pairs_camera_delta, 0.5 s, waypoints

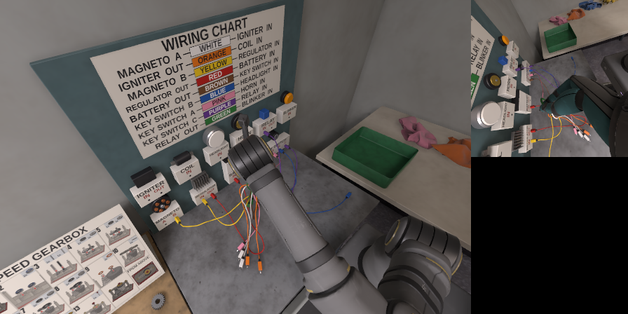R 31 1 581, -47 -3 88, 87 17 47, 0, tips 14 34 105, 14 42 105, 5 38 53. Base. Camera 800, -8 -72 -69

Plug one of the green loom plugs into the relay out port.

position x=-37 y=+49 z=-48 rotation rx=-23.6 ry=-2.6 rz=+32.8 thumb thumb_x=+3 thumb_y=+32 thumb_z=-17 index index_x=+6 index_y=-30 index_z=-18 middle middle_x=+0 middle_y=+0 middle_z=+0
